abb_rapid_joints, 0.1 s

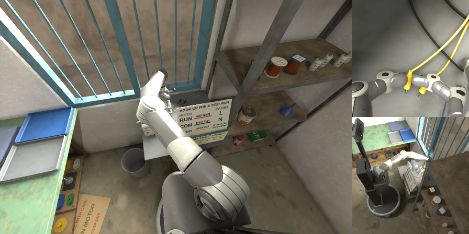R joints -36 86 -62 55 41 90 132, 734 144 5, -11 -2 -99, -98 -15 11, 5, tips 0 -17 157, 30 101 173, 0 12 159, -30 102 173. Torso joints 755. Base. Camera 12 147 869, 58 -8 -81, -13 -99 0
MoveAbsJ [-36.4,86.3,-62.1,54.7,40.7,90.3,131.8], vmax, fine, tool0;
g_MoveTo 4.9;
Set_thumb [0.0,-16.7,157.4];
Set_index [30.3,101.0,173.3];
Set_middle [0.0,11.5,159.4];
Set_ring [-30.3,101.9,173.1];
Set_torso [755.3];
Set_base [0.0,0.0,0.0];

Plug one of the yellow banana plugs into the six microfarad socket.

MoveAbsJ [-36.7,85.9,-62.2,55.2,40.6,90.3,131.9], vmax, fine, tool0;
g_MoveTo 0.0;
Set_thumb [0.0,-10.9,154.1];
Set_index [30.3,106.3,170.2];
Set_middle [0.0,0.6,153.9];
Set_ring [-30.3,106.5,170.5];
